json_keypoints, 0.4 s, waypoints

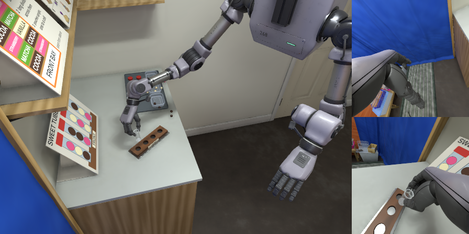R 582 -363 113, -5 29 -95, 98 20 1, 19, tips 15 29 124, 22 64 125, 5 61 125, -12 43 56, -28 39 51. L 457 313 314, 0 0 -100, -100 0 0, 96, tips 15 12 123, 26 -105 124, 5 -106 125, -16 -106 122, -40 -102 103. Base. Camera 1023 394 1040, -50 -52 -70, -72 69 0
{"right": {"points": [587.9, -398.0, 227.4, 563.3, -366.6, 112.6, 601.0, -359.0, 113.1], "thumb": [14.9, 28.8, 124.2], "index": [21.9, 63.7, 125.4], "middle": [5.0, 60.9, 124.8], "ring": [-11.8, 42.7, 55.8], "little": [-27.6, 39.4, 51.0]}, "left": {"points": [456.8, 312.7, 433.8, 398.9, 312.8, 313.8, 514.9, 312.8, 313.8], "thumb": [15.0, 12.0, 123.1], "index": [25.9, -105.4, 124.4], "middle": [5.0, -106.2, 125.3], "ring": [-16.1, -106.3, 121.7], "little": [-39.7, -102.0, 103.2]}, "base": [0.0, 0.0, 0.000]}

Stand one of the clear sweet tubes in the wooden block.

{"right": {"points": [605.6, -389.7, 215.8, 590.3, -346.8, 104.2, 614.0, -343.8, 104.6], "thumb": [16.8, 43.8, 120.1], "index": [20.9, 55.5, 123.4], "middle": [5.0, 55.3, 122.5], "ring": [-11.6, 42.8, 55.8], "little": [-27.3, 39.4, 50.9]}, "left": {"points": [456.9, 312.7, 433.8, 398.9, 312.7, 313.8, 514.9, 312.7, 313.8]}, "base": [0.0, -0.1, 0.000]}
